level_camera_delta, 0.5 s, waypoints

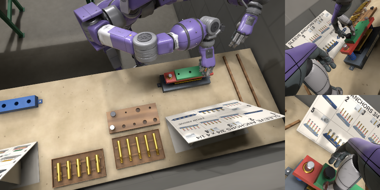R 343 775 403, 0 100 0, 24 0 -97, 42, tips 15 18 124, 24 75 125, 7 75 125, -10 40 65. L 510 748 550, -7 98 -20, 35 21 91, 46, tips 15 -16 124, 23 -78 125, 7 -77 126, -10 -40 66. Base. Camera 920, 4 95 31, 100 -4 0

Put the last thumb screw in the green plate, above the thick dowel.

R473465485500498500502t500500500i500501500m500501500r500500500 L500500500500500500501t500500500i500500500m500501500r500500500 B500500500
